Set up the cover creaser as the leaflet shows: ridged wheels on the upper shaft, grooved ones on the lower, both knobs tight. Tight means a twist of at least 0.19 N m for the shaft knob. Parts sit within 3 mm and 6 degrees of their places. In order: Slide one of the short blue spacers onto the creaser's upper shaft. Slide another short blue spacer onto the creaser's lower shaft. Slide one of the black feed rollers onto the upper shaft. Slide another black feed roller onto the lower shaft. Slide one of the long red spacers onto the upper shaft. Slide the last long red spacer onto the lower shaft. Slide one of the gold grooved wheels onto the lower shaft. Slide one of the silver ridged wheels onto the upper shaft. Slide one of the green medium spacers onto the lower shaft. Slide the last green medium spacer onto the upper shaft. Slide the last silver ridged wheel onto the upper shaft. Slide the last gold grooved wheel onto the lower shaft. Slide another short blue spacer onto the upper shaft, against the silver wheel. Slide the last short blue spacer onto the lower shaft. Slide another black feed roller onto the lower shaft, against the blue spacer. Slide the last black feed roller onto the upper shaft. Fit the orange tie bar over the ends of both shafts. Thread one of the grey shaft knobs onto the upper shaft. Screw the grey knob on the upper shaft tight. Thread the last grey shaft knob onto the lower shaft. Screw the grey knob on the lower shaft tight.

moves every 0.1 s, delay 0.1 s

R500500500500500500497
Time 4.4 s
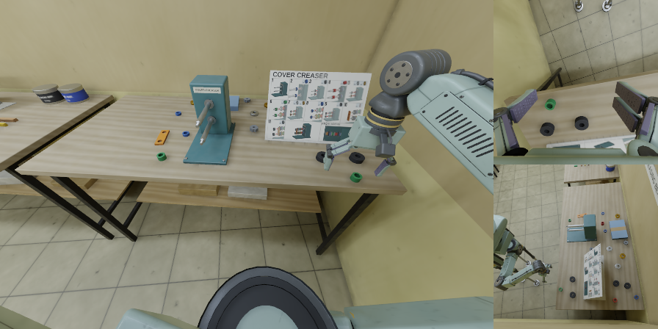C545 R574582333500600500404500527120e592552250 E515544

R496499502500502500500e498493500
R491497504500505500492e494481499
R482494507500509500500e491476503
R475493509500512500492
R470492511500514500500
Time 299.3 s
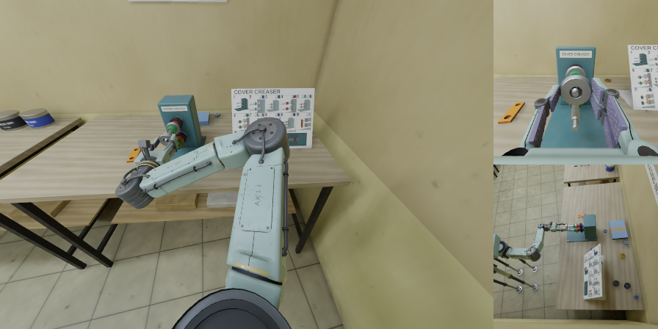C540 R424582386493500600600500507052e513551334 E488540

R500499506
R500499506
R500499506
R500499506
R500499506
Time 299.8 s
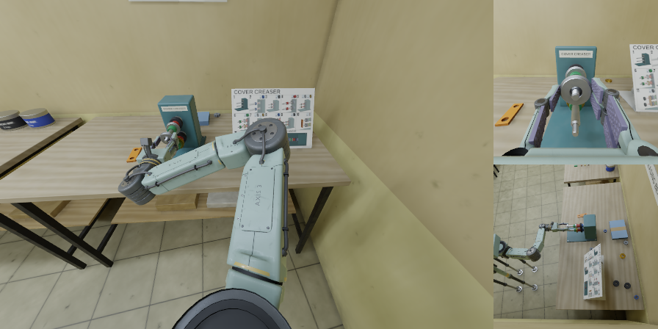C540 R424582389493500600600500507052e514552334 E488540

R500499506
R500499506
R500499505
R500499505
R500499506
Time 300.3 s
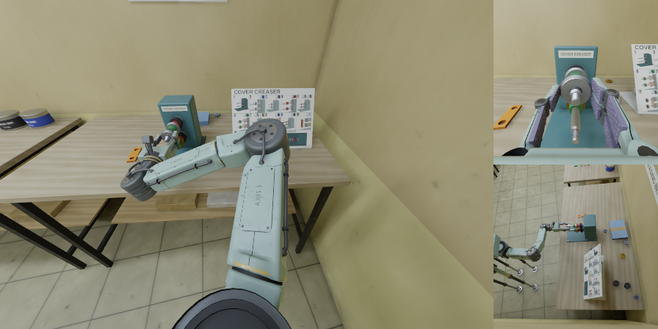C540 R424582392493500600600500507052e514552334 E488540

R500499507
R500499507
R500499506
R500499506
R499499506
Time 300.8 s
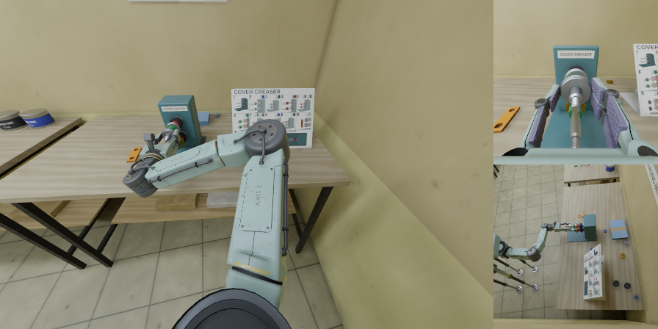C540 R424582395493500600600500507052e514553334 E488540

R499499506
R500499506
R500499506
R500499506
R500499505
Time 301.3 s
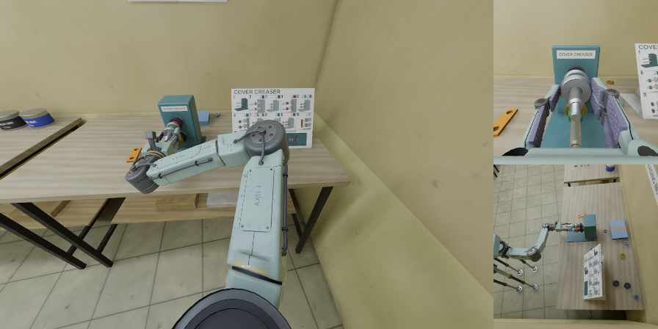C540 R423582399493500600600500507052e513553334 E488540

R500499505
R500499505
R500499506
R500499506
R500500500
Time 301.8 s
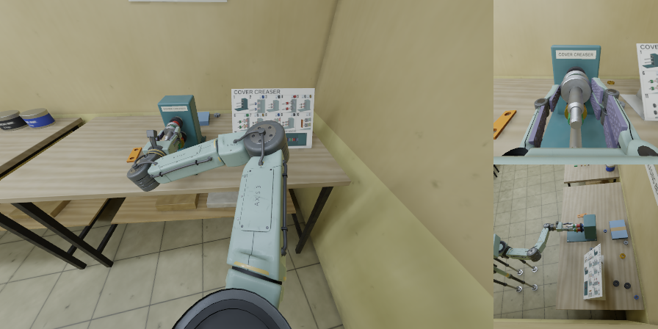C540 R423582400493500600600500507052e513554334 E488540

hold
hold
hold
hold
hold
R500500501500500500518
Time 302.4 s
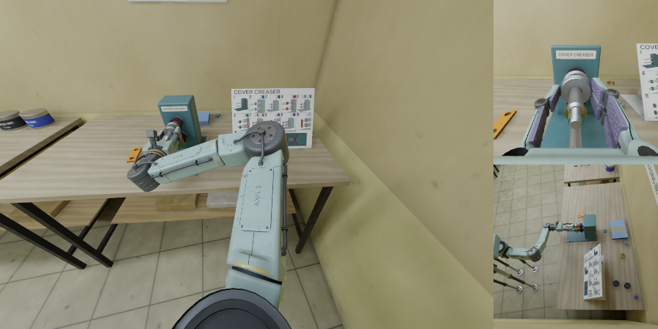C540 R423582400493500600600500507052e513554334 E488540

hold
hold
hold
hold
hold
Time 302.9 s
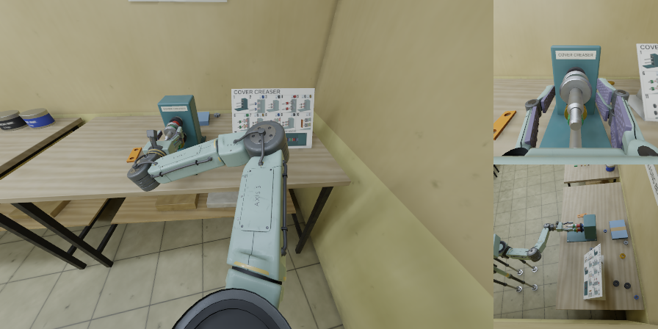C540 R423582400493500600600500507070e513554334 E488540

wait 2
R501500491
R501500481
R501499468
R501499461
R502500458
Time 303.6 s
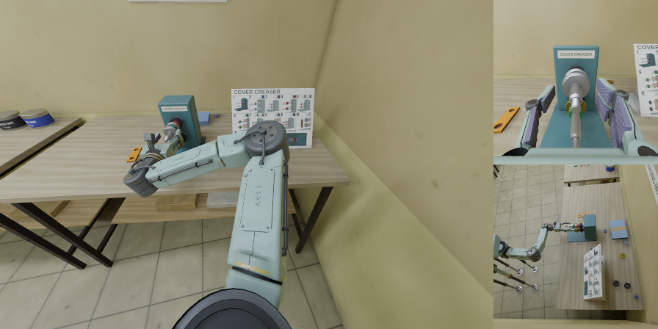C540 R424582389492500600600500508070e514553334 E488540

R503501459
R503501468e494496500
R502501480
R500500490
hold
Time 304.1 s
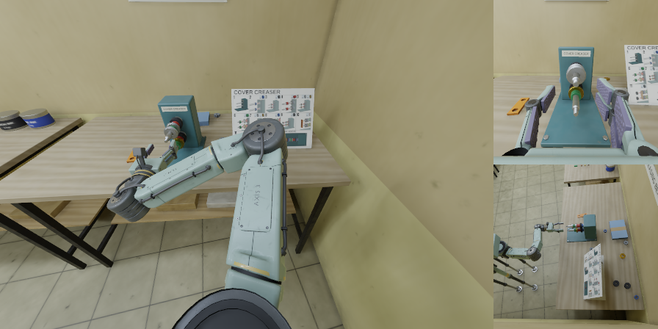C540 R425583375493500600600500507070e512552334 E488540

hold
hold
R502493499498501502500
R505485497495503505500
R508476495492504508500
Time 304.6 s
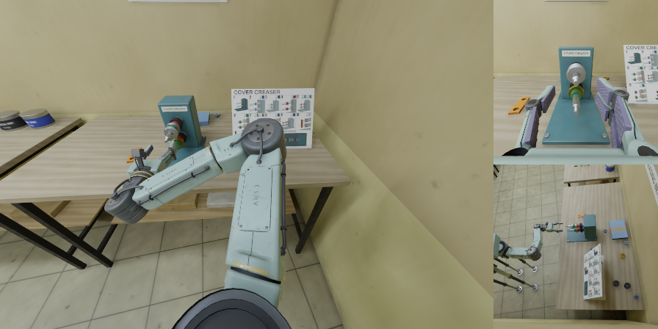C540 R426580374494503600600503505070e513551334 E488540

R510471495490505510500
R513472497489506511500
R516477499489507512500
R519482502489507512500
R522485504489506511500
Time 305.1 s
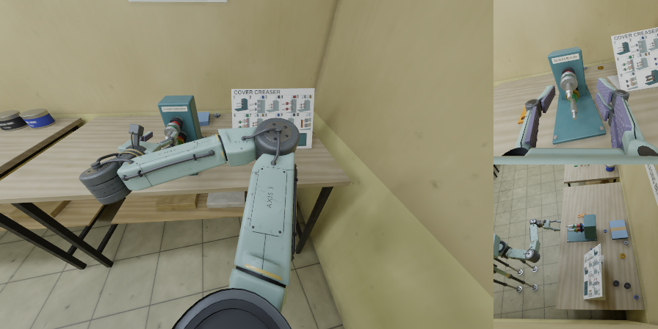C540 R432568373502520598598521494070e520552332 E488540

R524487505489506511500e519505496
R524488505489506511500e519498493
R524488505489507511500e520491490
R524488505489507511500e520488488
R523487505489506512500
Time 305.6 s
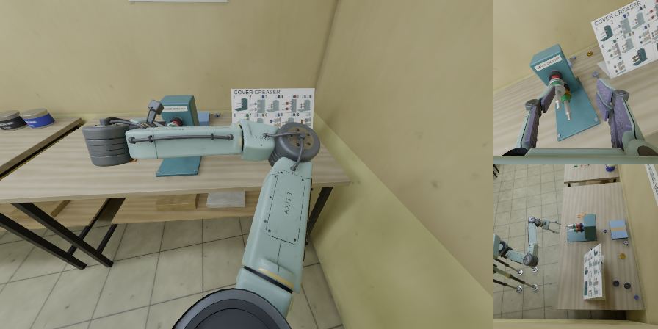C540 R444561375506540592590537478070e530550328 E488540

R522488506488506512500e518495490
R523489506488506511500e518491488
R524488506489506511500
R524488505489506511500e515502493
R524490506489506511504e514499492
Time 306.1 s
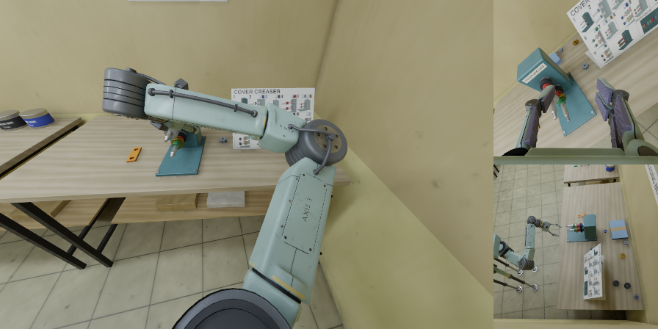C540 R456555378505559581578548460070e538549324 E488540

R524488506489507511500
R523487504489507511500e513494490
R522489505488506511497e513491487
R523489505489506512500
R522489505489506512500
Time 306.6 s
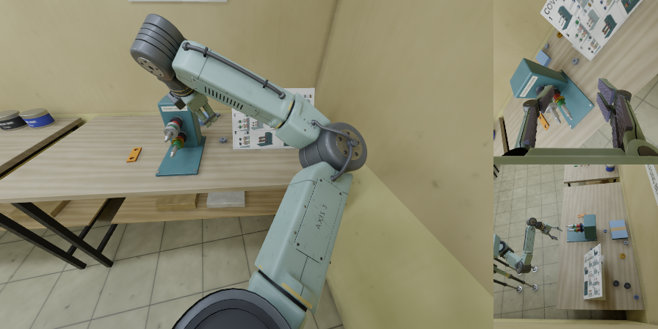C540 R468549381500575566562552442073e545546319 E488540

R522489506489506511500e506501497
R522488506489506511500e507493493
R522487505489506511500e508488489
R517490503491505508500
R511494502495503505500
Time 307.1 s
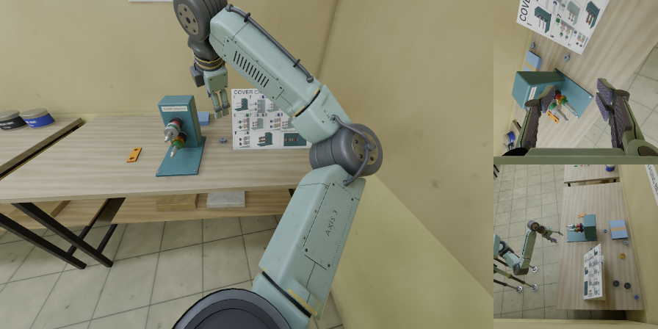C540 R479543383490585551545550426071e548545316 E488540

R504497501498501502500
hold
R500500500500500500500
R500500500
hold
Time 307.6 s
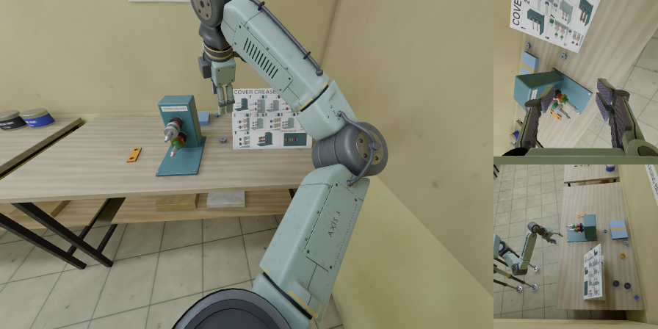C540 R481542384488587548542549423071e548545316 E488540

B504499499
B511498498
B520497497
B529495496
B537493494
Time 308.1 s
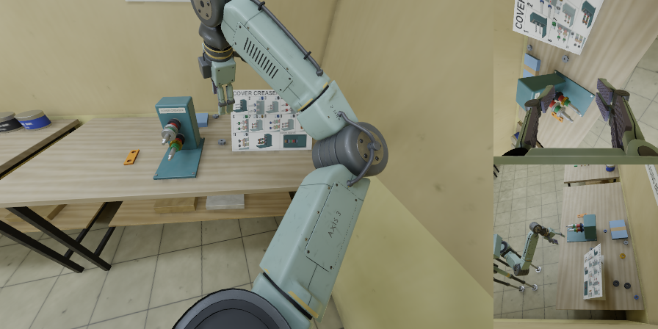C540 R481542384488587549542549424071e548545316 E488540

B545492492
B550491491
B556490491
B561489490
B565488489
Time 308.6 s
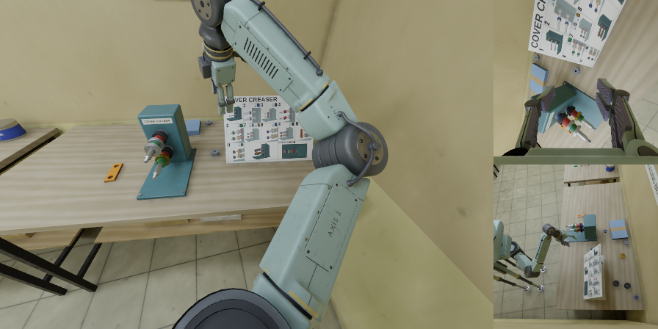C540 R481542384488587549542549424071e548545316 E488540

B570487489
B573487488
B573487488
B575486487
B573487488
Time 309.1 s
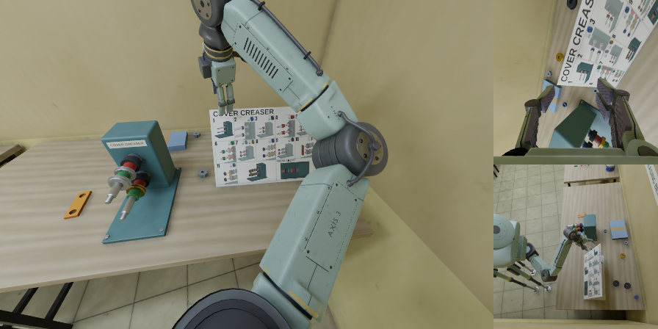C540 R481542384488587548542549423071e548545316 E488540

B572487488
B569487489
B565488489
B560489490
B555490491
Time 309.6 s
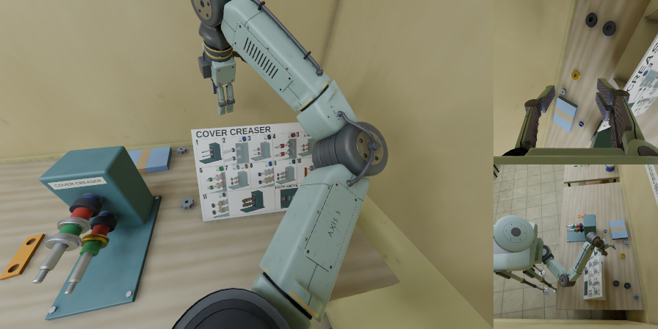C540 R481542384488587548542549423071e548545316 E488540

B549491492
B543493493
B535494494
B526495496
B518497497
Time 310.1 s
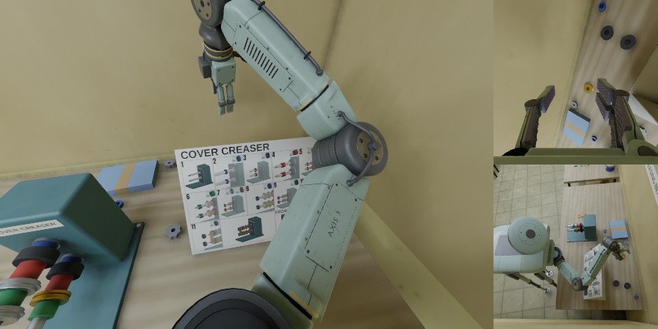C540 R481542384488587548542548423071e548545315 E488540

B511498498
hold
hold
hold
hold
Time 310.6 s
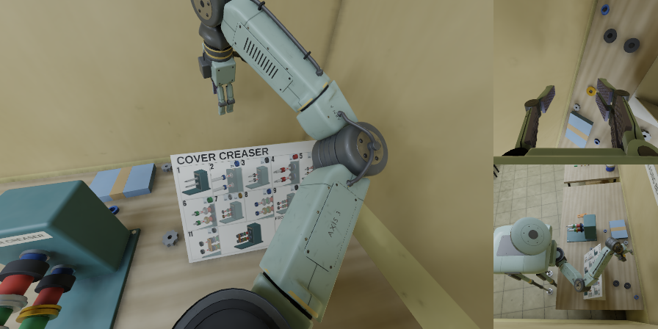C540 R481542384488587549542549424071e548545316 E488540

hold
hold
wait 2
R499501500
R495505501499499500500
R488514503496498499500e494499504
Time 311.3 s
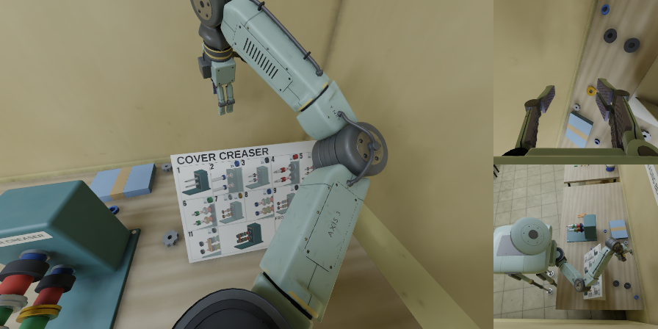C540 R480543384488587548542548423071e548545316 E488540

R479526506493497498500e489497506
R471536507491496498500e485497509
R465546507489496498500e481498512
R463554505488496497500e478498513
R462560503487497497500e475498513
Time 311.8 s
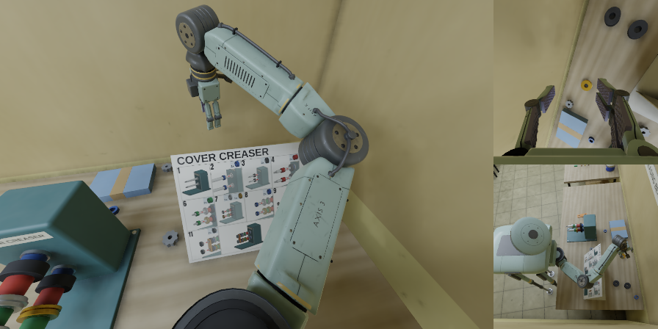C540 R465563387489594532549533419071e539544321 E488540

R464563502486498497500e473498513
R468565501486499497500e471497512
R474562500488500497500e473498510
R480560499489502497500e473498509
R486552499491503497500e476497507
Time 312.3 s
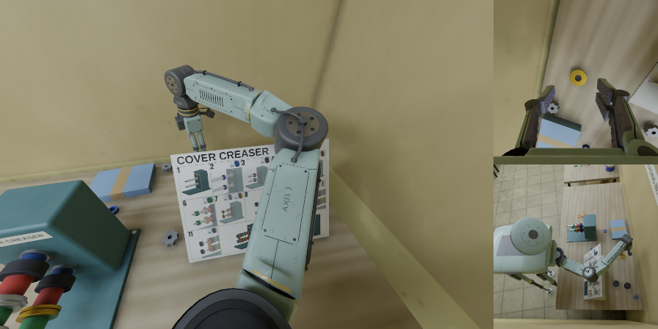C540 R450595387495599509551511415071e525542327 E488540

R491545500493504497500e479497506
R494536501495504498500e482498504
R497527501496503498500e486498503
R499519501498502499500
R500510501e495498500
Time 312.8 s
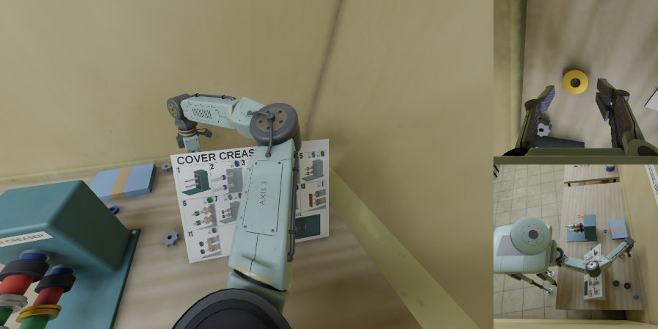C540 R447613388500600500546500411071e516542329 E488540

R500505500500501500500
hold
hold
hold
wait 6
Re495491497
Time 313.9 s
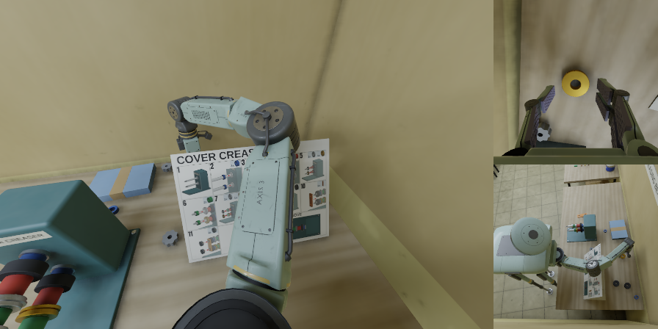C540 R447613388500600500545500411071e515541329 E488540

Re490482494
Re487478491
Re487480492
hold
R500499500
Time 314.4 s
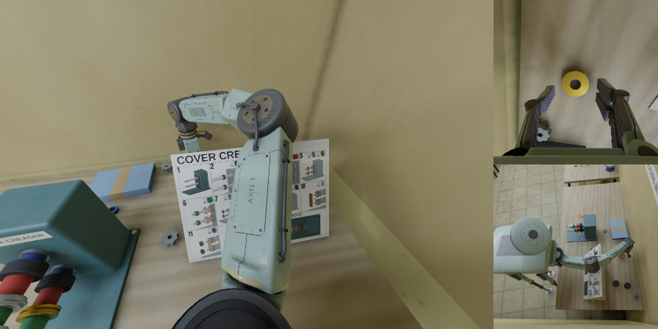C540 R447613388500600500545500411071e510533326 E488540

hold
hold
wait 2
R500501500
hold
R500502500
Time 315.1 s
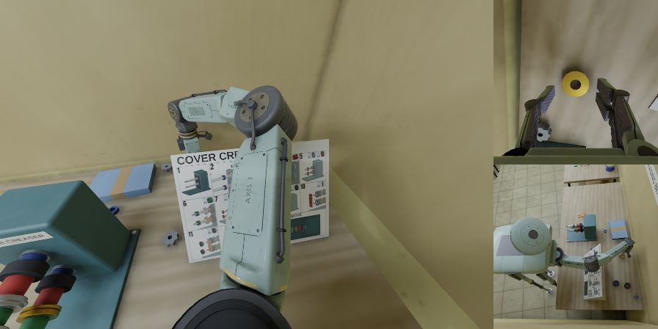C540 R447614388500600500545500411071e511533326 E488540

R500503500e497501499
R500504500
R500504500e498504499
R500503500
R500505500e500506500
